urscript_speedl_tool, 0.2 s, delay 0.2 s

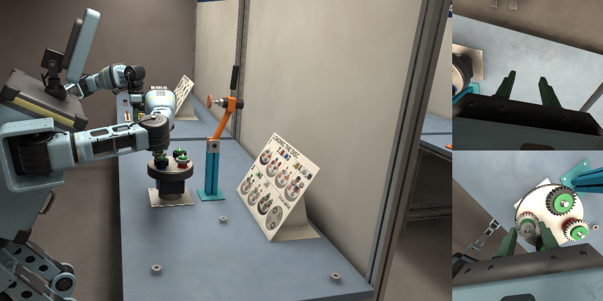R -238 507 1502, 1 100 1, 99 -1 -15, 45. L -380 464 1728, 1 100 0, -27 1 96, 48. Base. Camera 719, 2 32 95, 100 -6 0

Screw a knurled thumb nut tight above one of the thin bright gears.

speedl(in_tool([0.000, -0.004, 0.000, -0.02, -0.02, -1.17]), a=5) # right
rq_move(150) # right
speedl(in_tool([0.000, 0.000, 0.000, 0.00, 0.00, 0.00]), a=5) # left
rq_move(143) # left
set_base([0.000, 0.000, 0.00])
